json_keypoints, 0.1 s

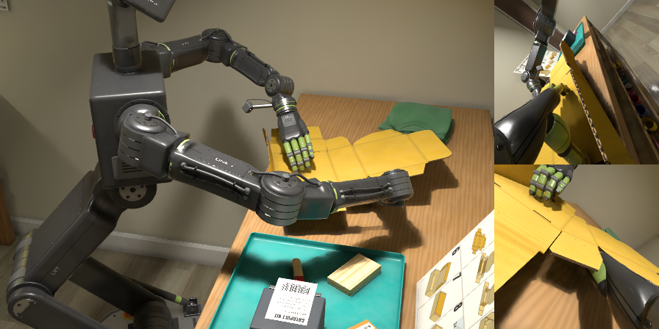R 595 -175 814, 4 20 -98, 22 95 21, 29, tips 55 104 74, 27 143 97, 4 153 102, -18 145 97, -40 124 84. L 442 40 854, 23 -21 -95, 13 97 -18, 96, tips 14 36 106, 21 -130 107, 4 -130 108, -13 -130 105, -30 -124 85. Base. Camera 67 -1422 1732, 14 85 -50, 98 -17 -2
{"right": {"points": [589.7, -199.2, 931.6, 589.6, -198.4, 809.1, 600.3, -151.2, 819.4], "thumb": [55.3, 103.8, 74.3], "index": [26.6, 143.1, 96.6], "middle": [4.1, 153.3, 101.9], "ring": [-17.9, 144.9, 97.5], "little": [-39.9, 123.7, 84.5]}, "left": {"points": [414.6, 65.2, 967.7, 450.1, 96.6, 843.1, 434.5, -16.4, 864.1], "thumb": [14.2, 36.3, 106.2], "index": [20.9, -129.7, 107.2], "middle": [4.0, -130.1, 108.2], "ring": [-12.8, -130.2, 105.0], "little": [-30.3, -124.0, 84.7]}, "base": [0.0, 0.0, 0.000]}

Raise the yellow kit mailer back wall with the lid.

{"right": {"points": [589.8, -199.4, 931.7, 589.9, -198.6, 809.1, 600.5, -151.2, 819.5], "thumb": [55.1, 103.7, 74.4], "index": [26.8, 143.1, 97.1], "middle": [4.1, 153.5, 101.7], "ring": [-17.7, 144.6, 97.6], "little": [-40.0, 124.8, 83.6]}, "left": {"points": [413.8, 57.6, 961.7, 450.5, 97.4, 839.9, 434.6, -16.7, 853.0], "thumb": [15.1, 35.9, 106.7], "index": [20.8, -129.7, 107.2], "middle": [4.0, -130.2, 108.1], "ring": [-12.7, -130.4, 104.9], "little": [-30.3, -125.0, 83.3]}}
